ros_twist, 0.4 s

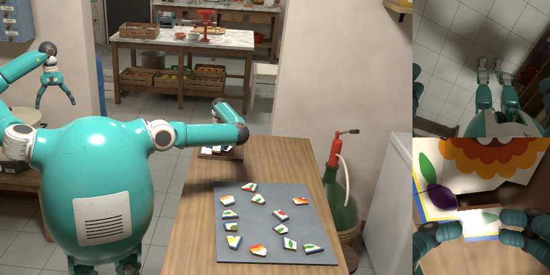R 305 -594 48, -1 0 -100, -44 -90 1, 36, tips 0 -27 130, 12 26 131, -12 25 131. L 421 128 314, 0 0 -100, 0 -100 0, 126, tips 0 75 145, 12 -74 147, -12 -74 147. Base. Camera -1276 41 993, 83 -30 -46, -32 -95 4

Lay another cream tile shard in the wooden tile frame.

right_twist: {linear: {x: 0.015, y: 0.000, z: -0.021}, angular: {x: 0.00, y: 0.00, z: 0.00}}
right_gripper: {position: 0.021}
right_thumb: {thumb_x: 0.000, thumb_y: 0.000, thumb_z: 0.000}
right_index: {index_x: 0.000, index_y: 0.000, index_z: 0.000}
right_middle: {middle_x: 0.000, middle_y: 0.000, middle_z: 0.000}
left_twist: {linear: {x: 0.000, y: 0.000, z: 0.000}, angular: {x: 0.00, y: 0.00, z: 0.00}}
left_gripper: {position: 0.126}
left_thumb: {thumb_x: 0.000, thumb_y: 0.000, thumb_z: 0.000}
left_index: {index_x: 0.000, index_y: 0.000, index_z: 0.000}
left_middle: {middle_x: 0.000, middle_y: 0.000, middle_z: 0.000}
cmd_vel: {linear: {x: 0.000, y: 0.000}, angular: {z: 0.000}}
